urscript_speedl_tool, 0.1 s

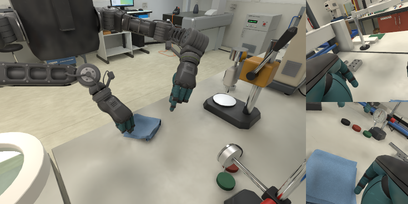R -99 418 437, 7 99 8, 79 0 -61, 11, tips 15 28 124, 15 66 125, 6 43 74, -10 40 66. L 63 306 438, -29 95 -15, 6 18 98, 30, tips 15 -16 124, 15 -78 126, 6 -43 74, -10 -40 66. Camera 450, 0 57 82, 100 0 0

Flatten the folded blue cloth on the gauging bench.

speedl(in_tool([-0.001, 0.000, 0.013, 0.00, 0.00, 0.00]), a=5) # right
rq_move(224) # right
set_thumb([0.000, 0.000, 0.000]) # right
set_index([0.000, 0.000, 0.000]) # right
set_middle([0.000, 0.000, 0.000]) # right
set_ring([0.000, 0.000, 0.000]) # right
speedl(in_tool([0.000, 0.000, 0.000, 0.00, 0.00, 0.00]), a=5) # left
rq_move(176) # left
set_thumb([0.000, 0.000, 0.000]) # left
set_index([0.000, 0.000, 0.000]) # left
set_middle([0.000, 0.000, 0.000]) # left
set_ring([0.000, 0.000, 0.000]) # left
